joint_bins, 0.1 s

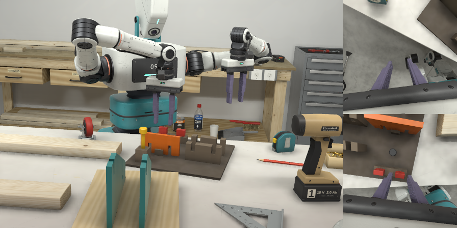R joints 125 21 -104 121 -61 74 -43, 303 -42 85, 0 0 -100, -71 -71 0, 46. L joints 113 67 -82 126 115 -107 63, 322 275 144, 0 0 -100, 0 -100 0, 46. Torso joints 285. Base. Camera 1636 -761 553, -84 47 -28, 48 88 3

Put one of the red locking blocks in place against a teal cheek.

125 127 125 129 123 125 129 91 128 128 128 128 128 128 128 92 128 128 128 128
